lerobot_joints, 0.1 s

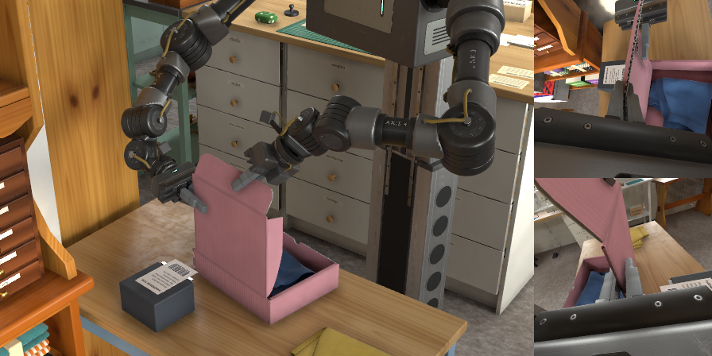R joints 55 16 -88 45 -33 54 26, 553 -20 200, -13 96 -26, 99 14 0, 9. L joints 53 39 -73 111 -38 -28 32, 536 85 289, 43 -60 -68, -86 -4 -51, 3. Torso joints 930. Base. Camera 1425 1277 1109, -55 -69 -47, -78 63 0
{"right_j1.pos": 55.0, "right_j2.pos": 16.3, "right_j3.pos": -88.1, "right_j4.pos": 45.1, "right_j5.pos": -33.1, "right_j6.pos": 54.1, "right_j7.pos": 26.3, "right_grip.pos": 8, "left_j1.pos": 53.2, "left_j2.pos": 39.4, "left_j3.pos": -73.2, "left_j4.pos": 110.7, "left_j5.pos": -38.3, "left_j6.pos": -28.4, "left_j7.pos": 31.9, "left_grip.pos": 2, "t1.pos": 929.8, "forward.pos": 0.0, "left.pos": 0.0, "turn_left.pos": 0.0}

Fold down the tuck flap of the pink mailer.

{"right_j1.pos": 54.9, "right_j2.pos": 16.2, "right_j3.pos": -88.1, "right_j4.pos": 45.0, "right_j5.pos": -33.2, "right_j6.pos": 54.2, "right_j7.pos": 26.5, "right_grip.pos": 1, "left_j1.pos": 47.3, "left_j2.pos": 40.6, "left_j3.pos": -73.2, "left_j4.pos": 113.6, "left_j5.pos": -26.1, "left_j6.pos": -34.7, "left_j7.pos": 18.2, "left_grip.pos": 0, "t1.pos": 929.7, "forward.pos": 0.0, "left.pos": 0.0, "turn_left.pos": 0.0}
